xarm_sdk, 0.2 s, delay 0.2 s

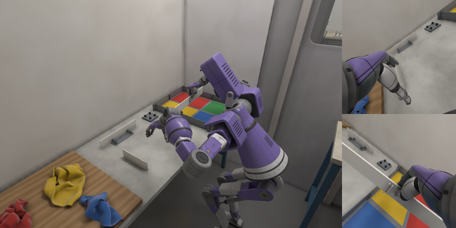R 519 -253 993, 8 11 -99, 98 19 10, 0, tips 16 40 124, 20 54 125, 4 52 125, -13 50 121. L 398 328 1023, 0 0 -100, -100 0 0, 96, tips 15 12 123, 21 -106 124, 4 -106 125, -13 -107 122. Base. Camera -213 1064 1760, 49 -69 -52, -82 -57 -2
right.set_servo_cartesian([519.3, -252.9, 993.4, 174.3, -5.1, 101.2])
right.set_gripper_position(0)
right.move_thumb(16.0, 40.1, 123.5)
right.move_index(20.3, 54.4, 125.2)
right.move_middle(4.3, 52.0, 124.8)
right.move_ring(-12.5, 50.3, 121.2)
left.set_servo_cartesian([398.4, 327.9, 1022.7, -180.0, 0.0, -90.0])
left.set_gripper_position(850)
left.move_thumb(15.0, 12.0, 123.1)
left.move_index(21.1, -105.7, 124.2)
left.move_middle(4.0, -106.2, 125.3)
left.move_ring(-12.5, -106.9, 121.5)
base.move(0.0, 0.0, 0.0)

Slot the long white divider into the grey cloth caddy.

right.set_servo_cartesian([519.3, -252.3, 994.0, 174.3, -5.1, 101.2])
right.set_gripper_position(1)
right.move_thumb(14.0, 72.1, 106.5)
right.move_index(19.3, 30.4, 113.2)
right.move_middle(4.9, 42.1, 119.4)
right.move_ring(-11.8, 48.8, 120.3)
left.set_servo_cartesian([398.6, 328.8, 1022.2, -180.0, 0.0, -90.0])
base.move(-25.8, -59.5, 0.1)
